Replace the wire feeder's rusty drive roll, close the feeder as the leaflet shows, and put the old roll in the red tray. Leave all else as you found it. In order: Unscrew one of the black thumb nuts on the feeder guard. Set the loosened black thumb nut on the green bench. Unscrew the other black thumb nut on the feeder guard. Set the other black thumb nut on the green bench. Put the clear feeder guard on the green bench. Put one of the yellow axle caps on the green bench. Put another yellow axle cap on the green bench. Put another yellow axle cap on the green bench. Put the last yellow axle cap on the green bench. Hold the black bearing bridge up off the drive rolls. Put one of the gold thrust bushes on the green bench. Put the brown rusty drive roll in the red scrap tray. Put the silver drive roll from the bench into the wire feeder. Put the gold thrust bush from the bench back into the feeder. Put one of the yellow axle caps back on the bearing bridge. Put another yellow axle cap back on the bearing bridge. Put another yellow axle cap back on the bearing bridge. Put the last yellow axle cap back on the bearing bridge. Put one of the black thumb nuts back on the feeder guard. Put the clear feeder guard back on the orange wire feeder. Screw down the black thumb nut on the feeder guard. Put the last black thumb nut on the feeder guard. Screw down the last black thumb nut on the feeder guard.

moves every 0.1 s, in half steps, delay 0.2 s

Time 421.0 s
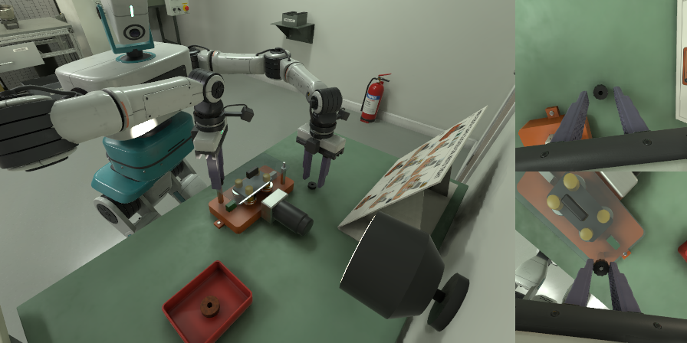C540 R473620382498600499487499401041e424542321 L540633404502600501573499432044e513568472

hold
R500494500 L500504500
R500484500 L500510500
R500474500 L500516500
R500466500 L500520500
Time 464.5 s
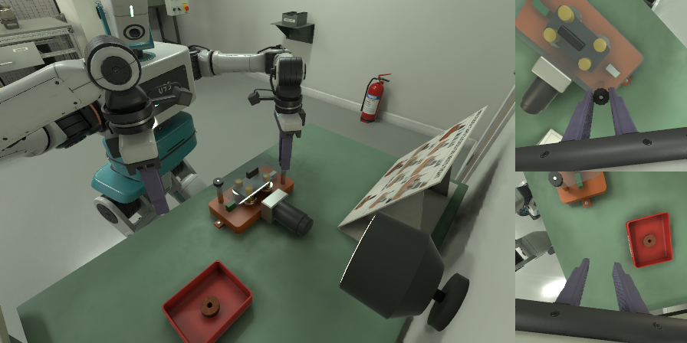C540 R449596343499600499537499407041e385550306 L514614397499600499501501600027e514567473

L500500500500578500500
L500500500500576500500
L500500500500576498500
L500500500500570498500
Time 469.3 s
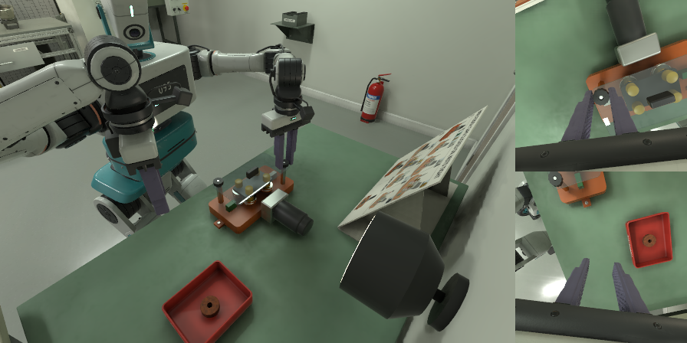C540 R449596343499600499537499407041e385550306 L518615399502600499419501441027e513567472

hold
hold
L500500500500500500497
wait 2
L500500500500508500500
L500500500500536500500
L500500500500564500500
L500500500500576500500
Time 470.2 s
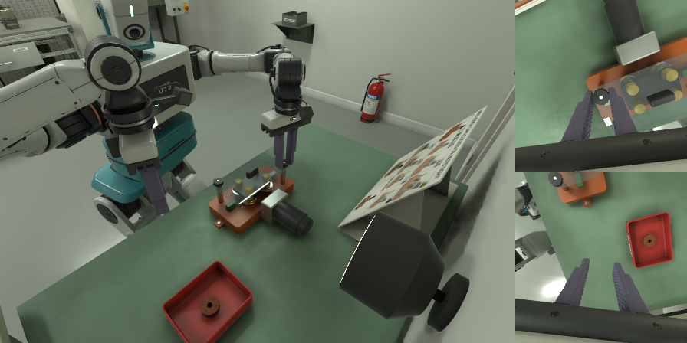C540 R449596343499600499537499407041e385550306 L518615399502600499413501451026e513567472

L500500500500578500500
L500500500500578500500
L500500500500578500500
L500500500500578500500
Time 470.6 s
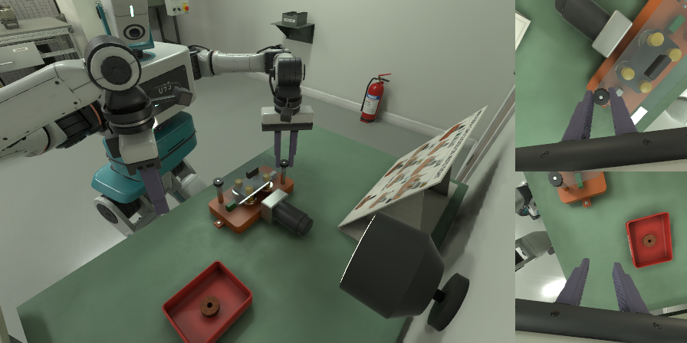C540 R449596343499600499537499407041e385550306 L517615397501600498400501509026e514567473

L500500500500576500500
L500500500500576498500
L500500500500578498500
L500500500502578500500
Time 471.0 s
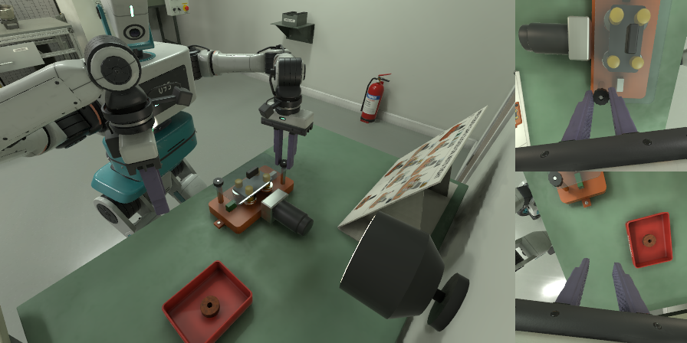C540 R449596343499600499537499407041e385550306 L516615397500600498422502563027e514567473

L500500500502578500500
L500500500500578500500
L500500500500576500500
L500500500500576500500
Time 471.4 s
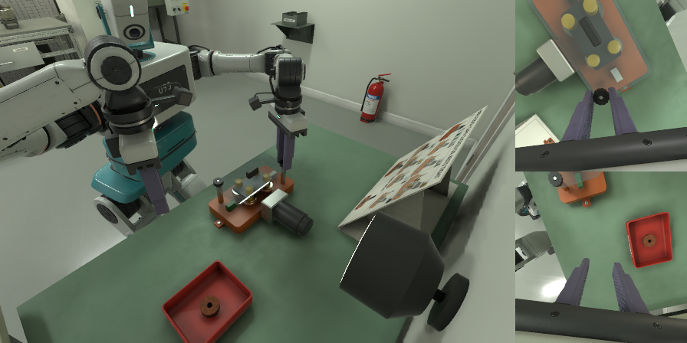C540 R449596343499600499537499407041e385550306 L515615397499600498472501596027e514568473

L500500500500578500500
L500500500500578500500
L500500500500578500500
L500500500500578498500
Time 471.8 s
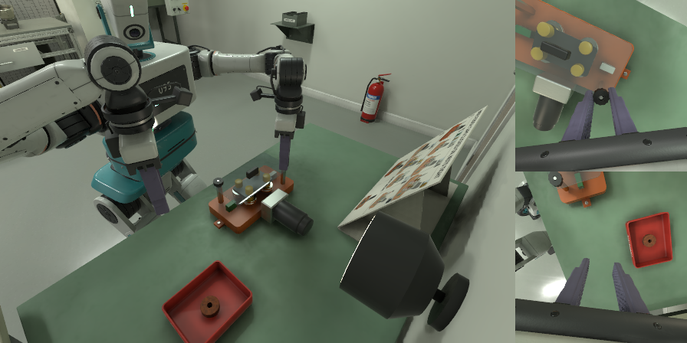C540 R449596343499600499537499407041e385550306 L514615398498600499531501595026e514568473

L500500500500576498500
L500500500500568500500
L500500500500542500500
hold
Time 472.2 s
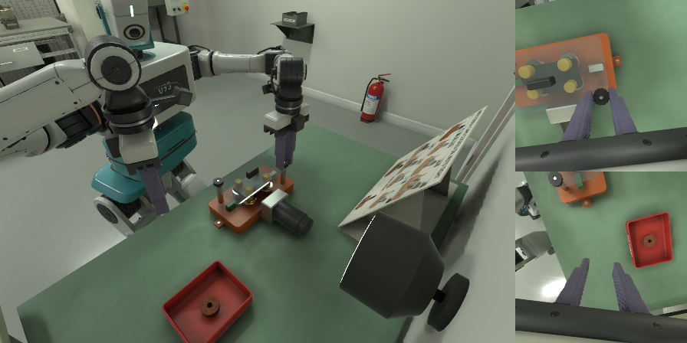C540 R449596343499600499537499407041e385550306 L513615399499600500577501564027e514568473

hold
L500500500500500500515
hold
hold
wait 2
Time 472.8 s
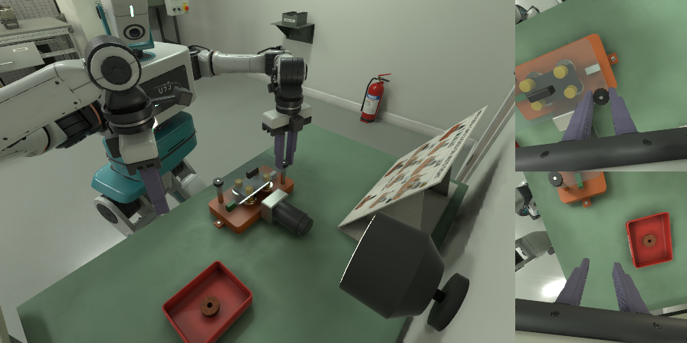C540 R449596343499600499537499407041e385550306 L513615399499600500581501558026e514568473

hold
hold
L500500500500488500500
L500500500500446500500
L500500500500404500500
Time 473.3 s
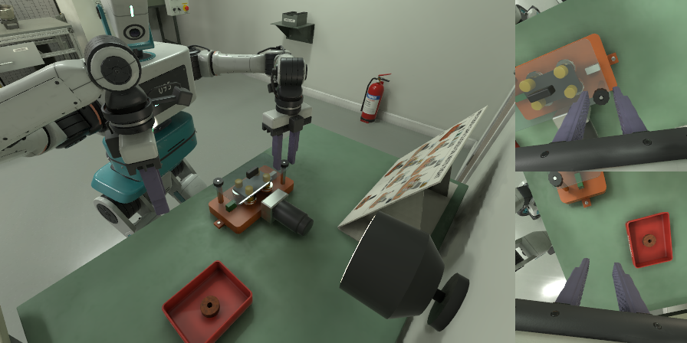C540 R449596343499600499537499407041e385550306 L513615399499600500580501559042e514568473

L502500500500386500500
L502500500500384500500
L500500500498384500500
L500500500498384500500
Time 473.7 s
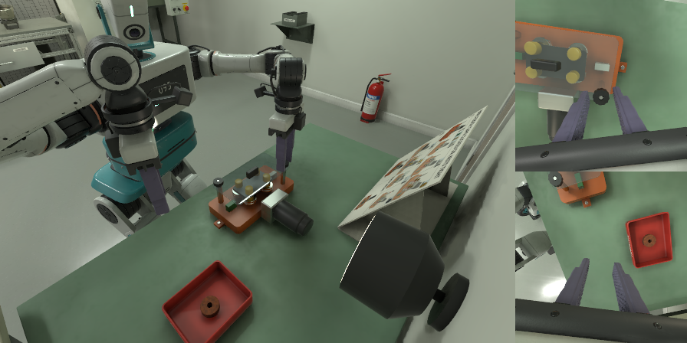C540 R449596343499600499537499407041e385550306 L514615398499600499521501598042e514568473

L500500500500384500500
L500500500500384500500
L500500500498382500500
L500500500498382500500
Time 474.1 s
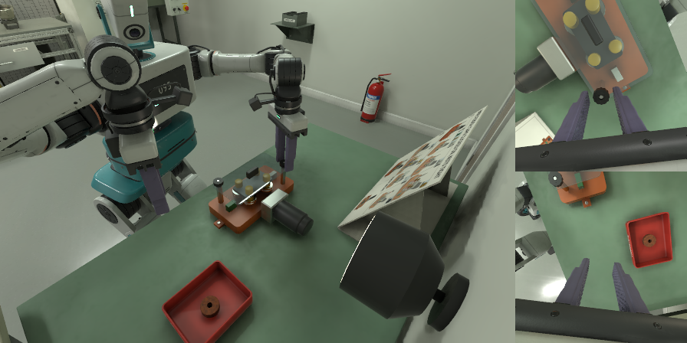C540 R449596343499600499537499407041e385550306 L516615397501600499437501578042e514567473

L500500500500384500500
L498498500500384500500
L498498500498384500500
L500500500498396500500
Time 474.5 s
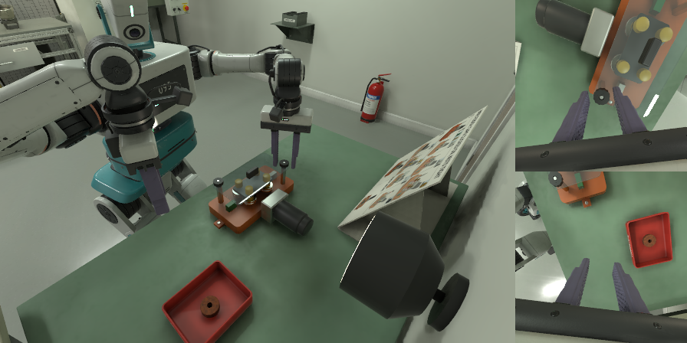C540 R449596343499600499537499407041e385550306 L518615398502600499400502499042e513567472

L500500498500438500500
L500500498500480500500
L500500500
hold
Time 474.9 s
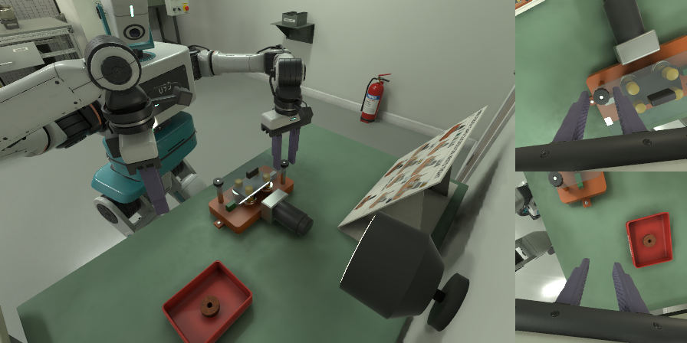C540 R449596343499600499537499407041e385550306 L518615399502600500419501441042e513567472

hold
L500500500500500500497
hold
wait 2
L500500500500500500497
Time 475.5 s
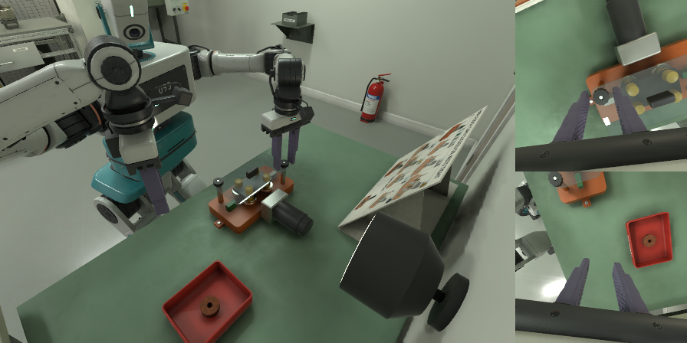C540 R449596343499600499537499407041e385550306 L518615399502600499419501441042e513567472

L500500500500500500497
L500500500500500500497
L500500500500500500497
L500500500500500500497
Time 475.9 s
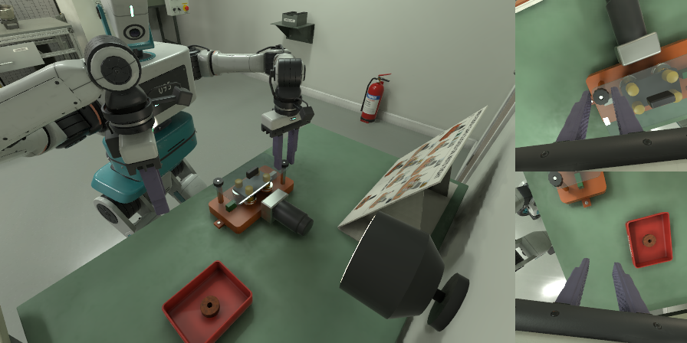C540 R449596343499600499537499407041e385550306 L518615399502600499419501441034e513567472

L500500500500500500497
L500500500500500500497
L500500500500500500497
L500500500500500500497
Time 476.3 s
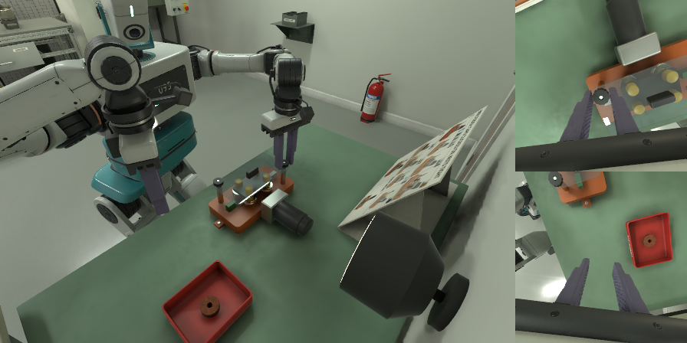C540 R449596343499600499537499407041e385550306 L518615399502600499419501441028e513567472

L502500500500500500497
hold
L502500500500500500497
L500500500
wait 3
L500500500500508500500
L500500500500538500500
L500500500500564500500
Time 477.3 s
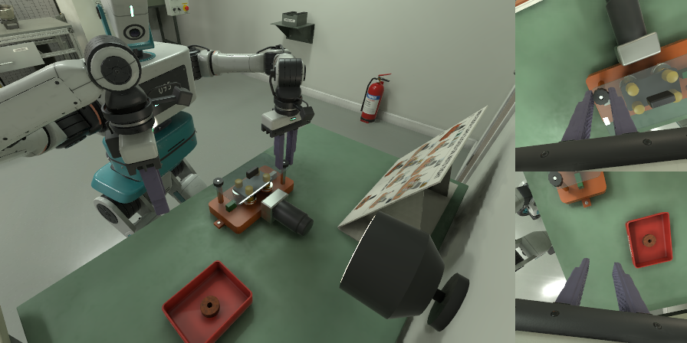C540 R449596343499600499537499407041e385550306 L518615399502600499419501442027e513567472

L500500500500576500500
L500500500500578500500
L500500500500578500500
L500500500500578500500
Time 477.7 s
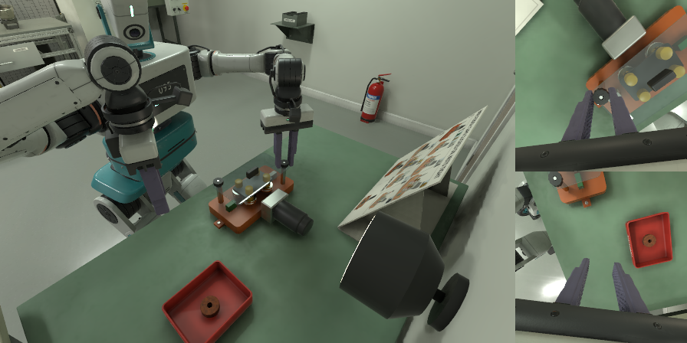C540 R449596343499600499537499407041e385550306 L518615398501600499401501487027e514567472

L500500500500576500500
L500500500500576498500
L500500500500578498500
L500500500502578500500
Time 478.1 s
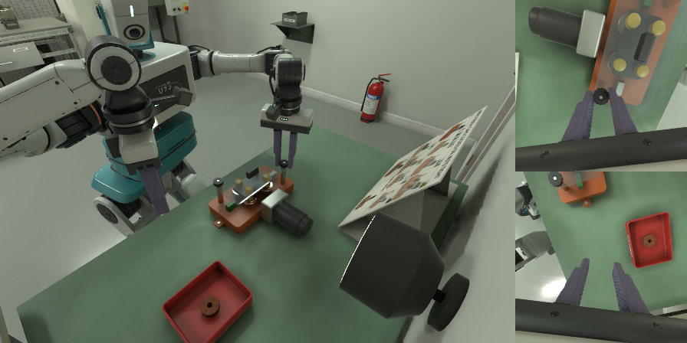C540 R449596343499600499537499407041e385550306 L517615397500600498410501545027e514568473

L500500500502578500500
L500500500500578500500
L500500500500576500500
L500500500500576500500
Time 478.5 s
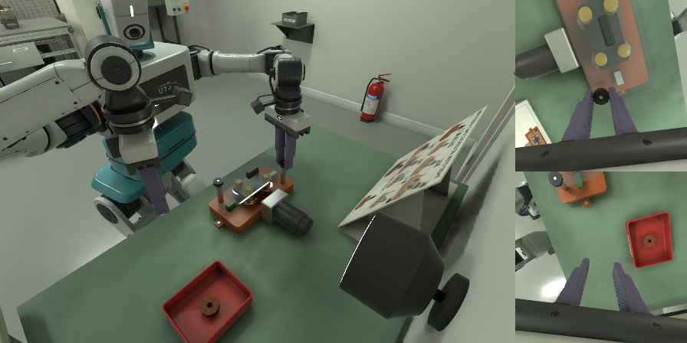C540 R449596343499600499537499407041e385550306 L515615397500600498452501588027e514568473

L500500500500578500500
L500500500500578500500
L500500500500578500500
L500500500500578500500
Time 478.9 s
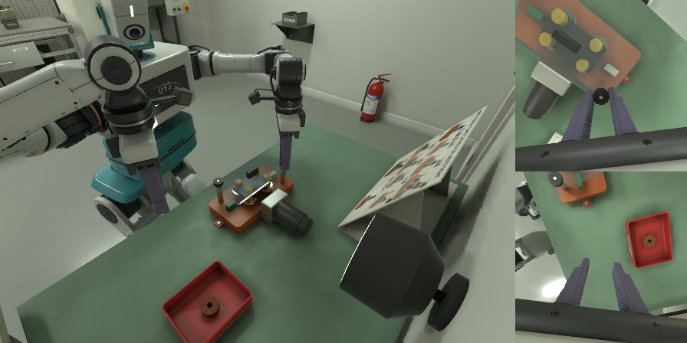C540 R449596343499600499537499407041e385550306 L514615397499600499509501600027e514568473

L500500500500576498500
L500500500500576498500
L500500500500570500500
L500500500500542500500
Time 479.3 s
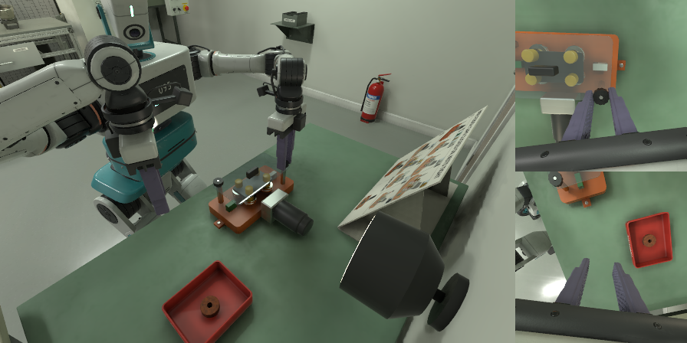C540 R449596343499600499537499407041e385550306 L513615399499600499563501577027e514568473

hold
hold
L500500500500500500515
hold
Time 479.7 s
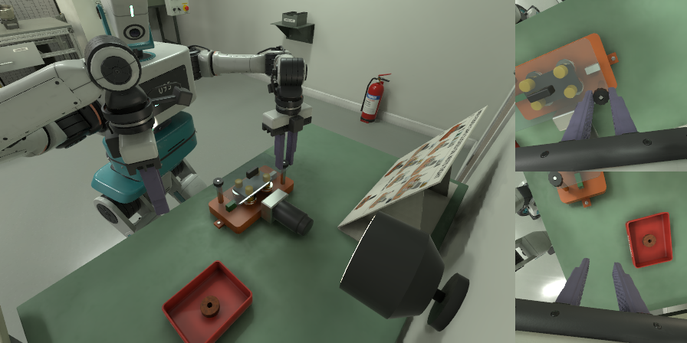C540 R449596343499600499537499407041e385550306 L513615399499600500581501558027e514568473

hold
hold
hold
hold
L500500500500488500500
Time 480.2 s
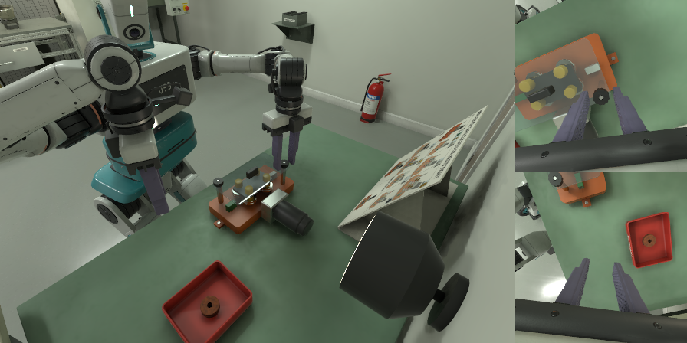C540 R449596343499600499537499407041e385550306 L513615399499600500581501558042e514568473

L500500500500446500500
L500500500500404500500
L500500500500386500500
L502500500500384500500
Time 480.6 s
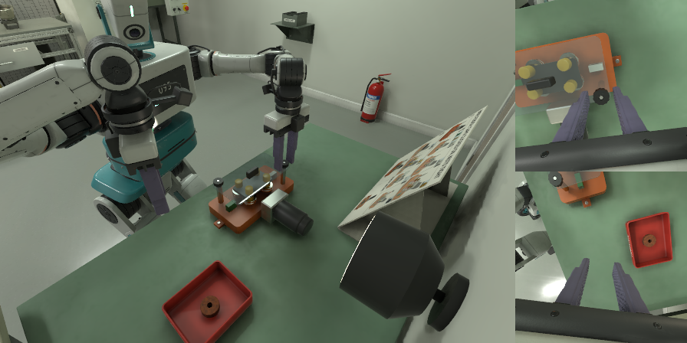C540 R449596343499600499537499407041e385550306 L513615398499600499553501585042e514568473

L500500500498384500500
L500500500498384500500
L500500500500384500500
L500500500500382502500
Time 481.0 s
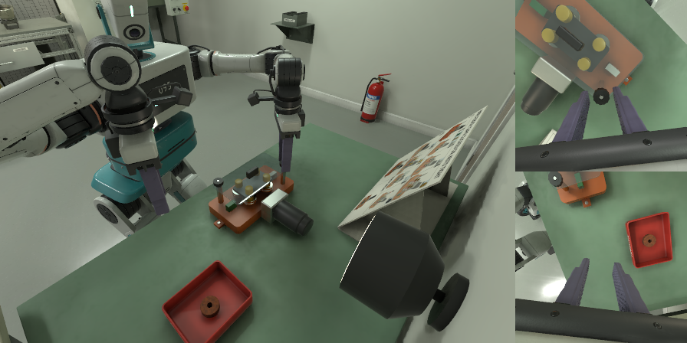C540 R449596343499600499537499407041e385550306 L515615397500600498466502594042e514568473

L500500500498382500500
L500500500498384500500
L500500502500384500500
L498500500500384500500
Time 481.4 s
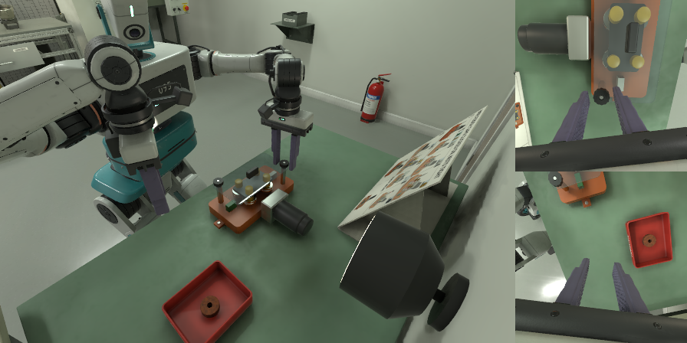C540 R449596343499600499537499407041e385550306 L517615397501600498405502532042e514567472

L498500500500384500500
L500498500498396500500
L502500498498438500500
L500500498500480500500
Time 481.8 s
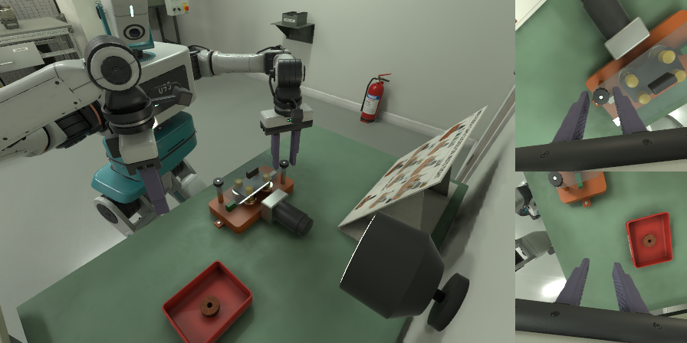C540 R449596343499600499537499407041e385550306 L518615399502600500414501449042e513567472

L500500500
hold
hold
hold
L500500500500500500497
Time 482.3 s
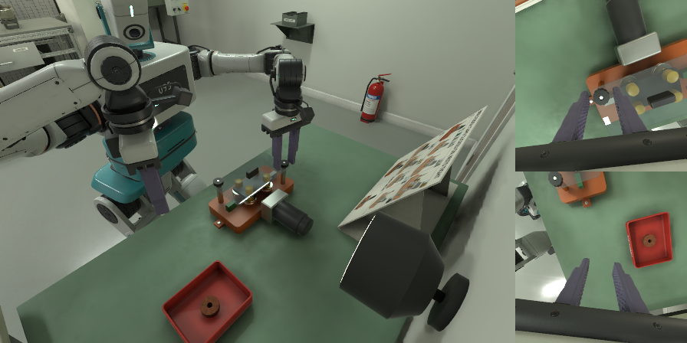C540 R449596343499600499537499407041e385550306 L518615399502600500419501442042e513567472

hold
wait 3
L500500500500500500497
hold
L500500500500500500497
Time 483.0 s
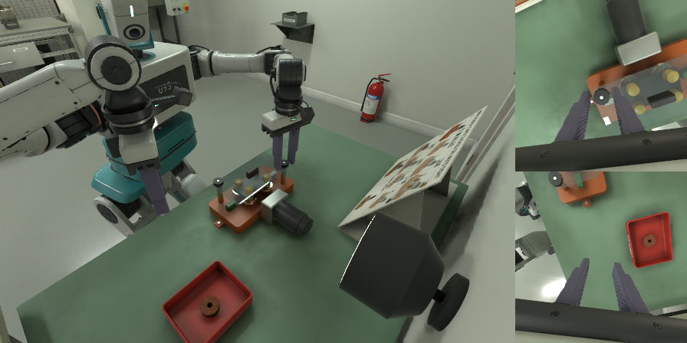C540 R449596343499600499537499407041e385550306 L518615399502600500419501442035e513567472

hold
L500500500500500500497
hold
L500500500500500500497
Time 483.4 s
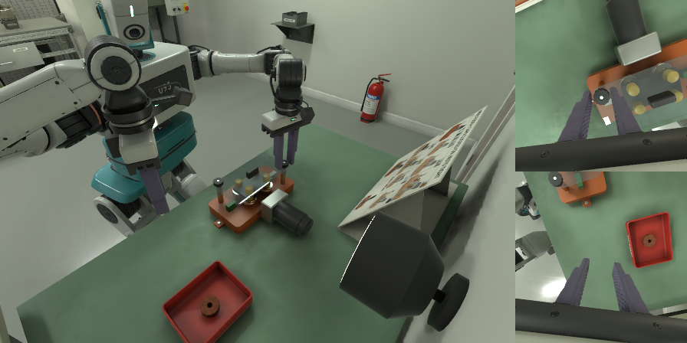C540 R449596343499600499537499407041e385550306 L518615399502600500419501442029e513567472

hold
L500500500500500500497
hold
hold
L500500502500500500497
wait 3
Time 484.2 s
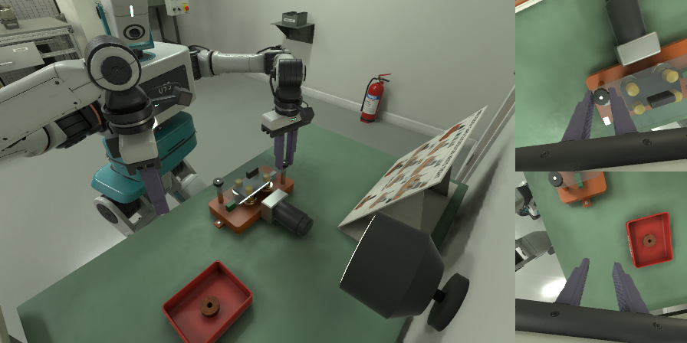C540 R449596343499600499537499407041e385550306 L518615399502600500419501442027e513567472

L500500500500508500500
L500500500500536500500
L500500500500564500500
L500500500500576500500
L500500500500578500500
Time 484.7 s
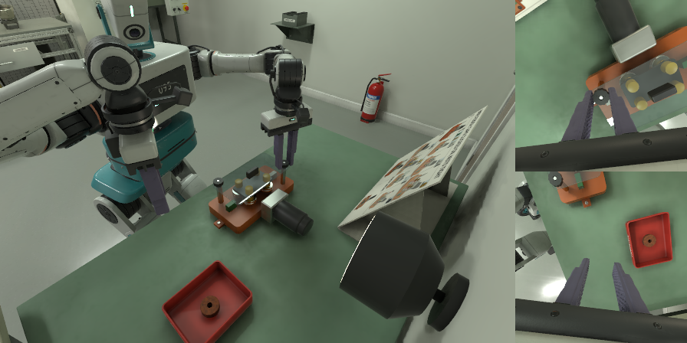C540 R449596343499600499537499407041e385550306 L518615398502600499406501465026e513567472

L500500500500578500500
L500500500500578500500
L500500500500576500500
L500500500500576500500
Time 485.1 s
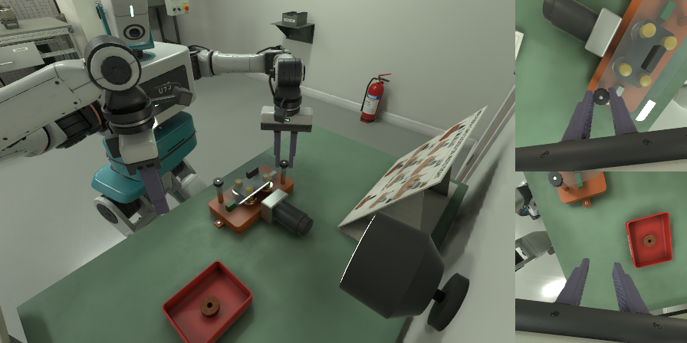C540 R449596343499600499537499407041e385550306 L517615397501600498403501524027e514568472

L500500500500578498500
L500500500500578498500
L500500502502578500500
L500500500502578500500
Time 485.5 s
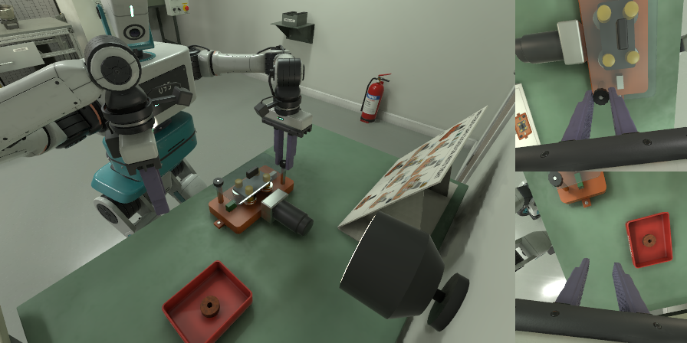C540 R449596343499600499537499407041e385550306 L516615397500600498433502574027e514568473

L500500500500578500500
L500500500500566500500
L500500500500544498507
L500500500500530500500
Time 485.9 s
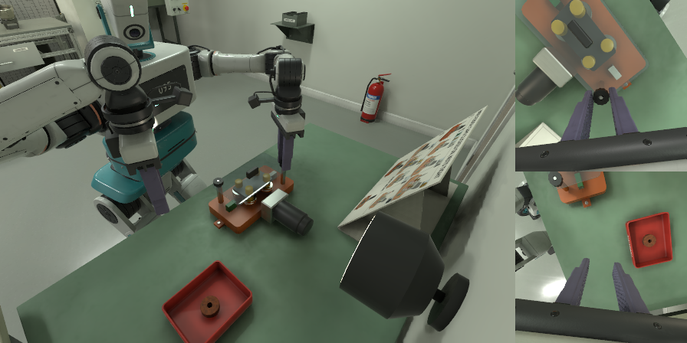C540 R449596343499600499537499407041e385550306 L515615397499600499483501598028e514568473

L500500500500526500507
L500500500500530500500
L500500500500500500500
hold
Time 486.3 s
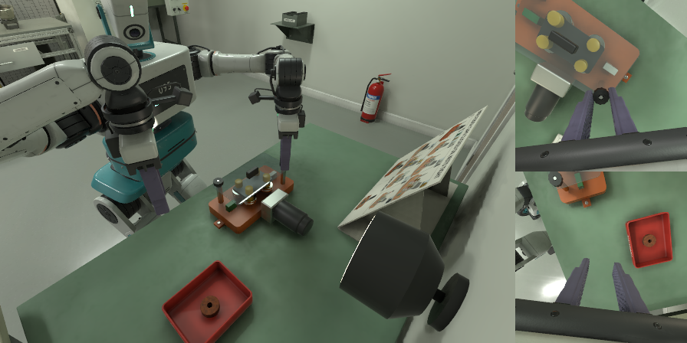C540 R449596343499600499537499407041e385550306 L514615397499600499505501600027e514568473

hold
L500500500500498500507
hold
L500500500500500500515
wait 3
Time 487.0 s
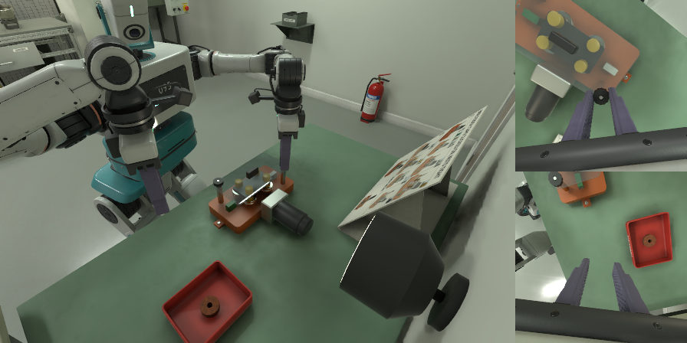C540 R449596343499600499537499407041e385550306 L514615397499600499499501600027e514568473

hold
hold
hold
L500500500500490500500
L500500500500450500500
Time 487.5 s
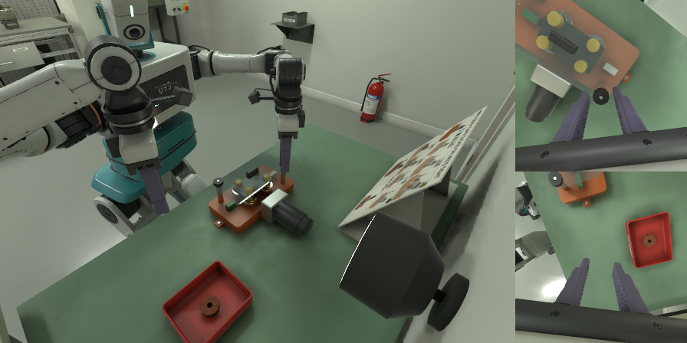C540 R449596343499600499537499407041e385550306 L514615397499600499499501600042e514568473

L500500500500410500500
L502500500500394500500
L502500500500390500500
L500500500498402500500
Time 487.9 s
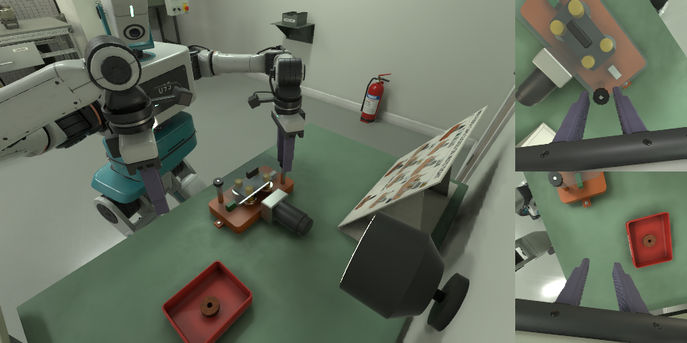C540 R449596343499600499537499407041e385550306 L515615397500600499454501589042e514568473

L500500500498442500500
L500500500
hold
hold
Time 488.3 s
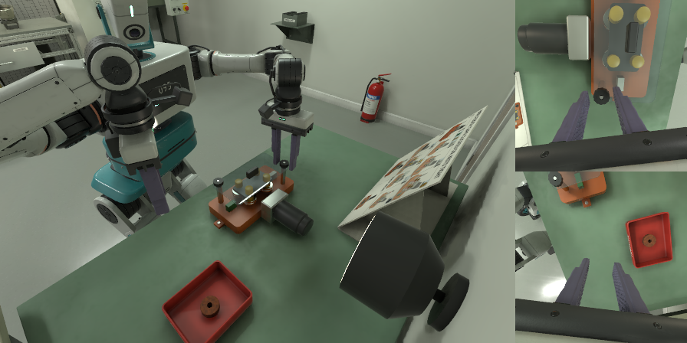C540 R449596343499600499537499407041e385550306 L517615397501600498413501549042e514568473

hold
L500500500500500500497
hold
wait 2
L500500500500500500497
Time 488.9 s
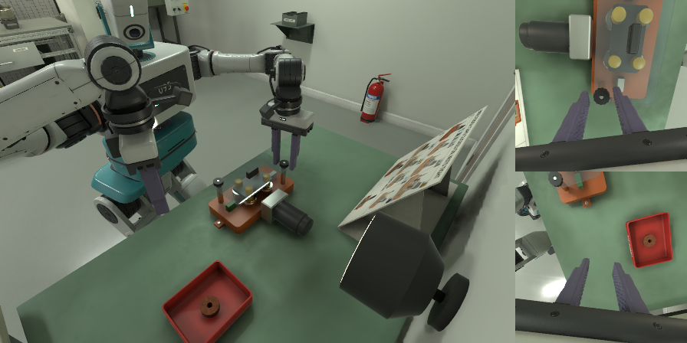C540 R449596343499600499537499407041e385550306 L517615397500600498413501549039e514568473

hold
L500500500500500500497
hold
L500500500500500500497
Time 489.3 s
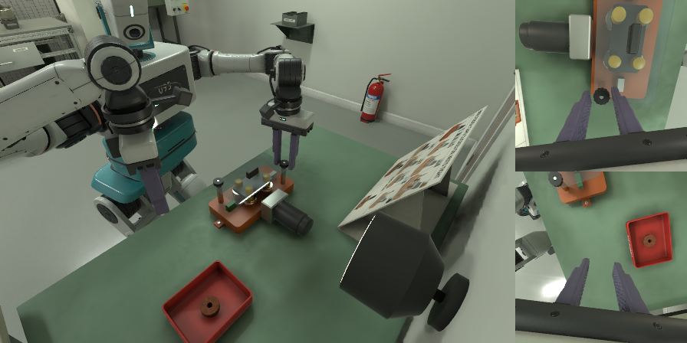C540 R449596343499600499537499407041e385550306 L517615397500600498413501549033e514568473

hold
L500500500500500500497
hold
L500500500500500500497
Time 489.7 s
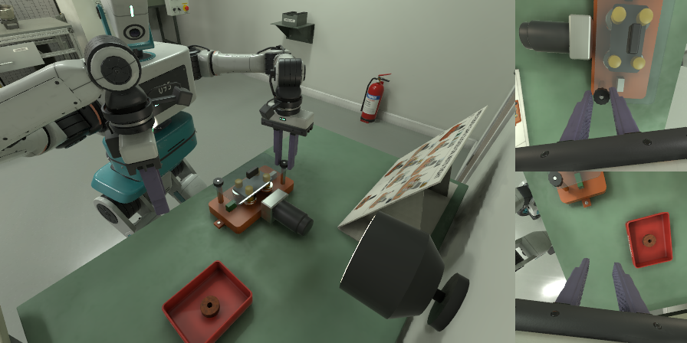C540 R449596343499600499537499407041e385550306 L517615397500600498413501549027e514568473

hold
hold
L502500500500500500497
hold
hold
L500500500
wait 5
L500500500500502500500
L500500500500510500500
L500500500500518500500
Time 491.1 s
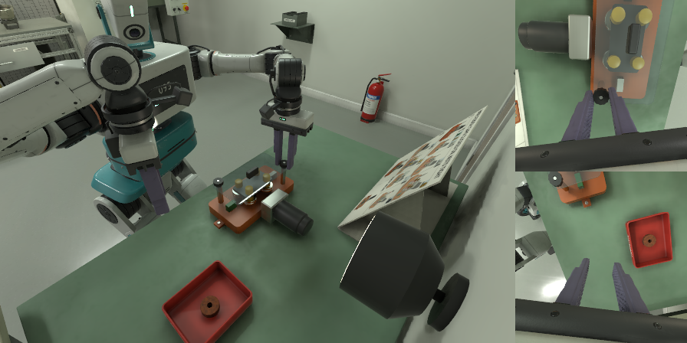C540 R449596343499600499537499407041e385550306 L517615397500600498413501550027e514568473

L500500500500520500500
L500500500500516498500
L500500500500512498500
L500500500500510500500
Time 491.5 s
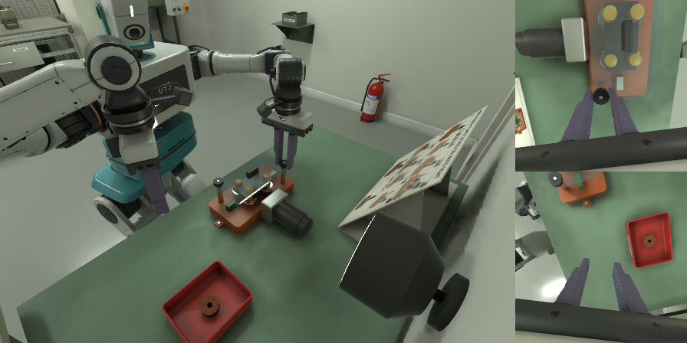C540 R449596343499600499537499407041e385550306 L516615397500600498420501560027e514568473

L500500500500500500500
hold
hold
hold
